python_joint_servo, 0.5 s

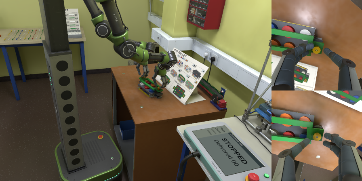R joints 0 14 64 36 -92 67, 511 -157 102, 1 -2 -100, 34 -94 2, 36, tips 0 -27 145, 12 28 147, -12 24 146. L joints -30 19 56 -29 -102 -47, 485 44 102, 1 -1 -100, -20 98 -2, 32, tips 0 27 145, 12 -15 144, -12 -29 147. Torso joints 793. Base. Camera -277 -1238 826, 42 76 -50, 88 -47 4
right.servo_j([-0.003, 0.236, 1.115, 0.636, -1.604, 1.166])
right.gripper.move(0.036)
right.move_thumb(0.000, -0.027, 0.145)
right.move_index(0.012, 0.028, 0.147)
right.move_middle(-0.012, 0.024, 0.146)
left.servo_j([-0.528, 0.337, 0.969, -0.502, -1.772, -0.819])
left.gripper.move(0.032)
left.move_thumb(0.000, 0.027, 0.145)
left.move_index(0.012, -0.015, 0.144)
left.move_middle(-0.012, -0.029, 0.147)
torso.move(0.793)
base.move(0.000, 0.000, 0.000)

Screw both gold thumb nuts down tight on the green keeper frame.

right.servo_j([0.034, 0.039, 1.615, 0.663, -1.819, 1.325])
right.gripper.move(0.041)
right.move_thumb(0.000, -0.029, 0.146)
right.move_index(0.012, 0.029, 0.147)
right.move_middle(-0.012, 0.029, 0.147)
left.servo_j([-0.555, -0.038, 1.714, -0.583, -1.931, -1.004])
left.gripper.move(0.042)
left.move_thumb(0.000, 0.030, 0.145)
left.move_index(0.012, -0.028, 0.147)
left.move_middle(-0.012, -0.030, 0.147)
